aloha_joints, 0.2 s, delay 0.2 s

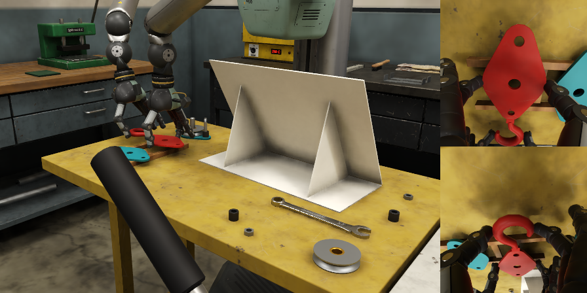R joints 92 24 -122 92 -46 12 -41, 511 -67 899, -10 27 -96, -94 -33 0, 53, tips 0 -37 145, 23 78 145, 0 34 146, -23 78 145. L joints 90 16 -115 99 -66 -5 12, 469 52 900, 1 0 -100, 94 33 1, 80, tips 0 50 145, 23 -84 143, 0 -47 147, -23 -82 144. Torso joints 831. Base. Camera 864 1139 1263, -44 -84 -32, -89 46 0
[1.566, 0.274, -2.003, 1.728, -1.143, -0.081, 0.209, 0.63, 0.000, 0.050, 0.145, 0.023, -0.084, 0.143, 0.000, -0.047, 0.147, -0.023, -0.082, 0.144, 1.613, 0.428, -2.127, 1.610, -0.808, 0.212, -0.709, 0.42, 0.000, -0.037, 0.145, 0.023, 0.078, 0.145, 0.000, 0.034, 0.146, -0.023, 0.078, 0.145, 0.831, 0.000, 0.000, 0.000]

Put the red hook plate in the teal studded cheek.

[1.592, 0.281, -1.982, 1.751, -1.169, -0.061, 0.224, 0.51, 0.000, 0.033, 0.144, 0.023, -0.088, 0.140, 0.000, -0.021, 0.144, -0.023, -0.082, 0.144, 1.642, 0.441, -2.112, 1.636, -0.831, 0.223, -0.695, 0.30, 0.000, -0.021, 0.142, 0.023, 0.079, 0.145, 0.000, 0.010, 0.140, -0.023, 0.077, 0.145, 0.831, 0.000, 0.000, 0.000]
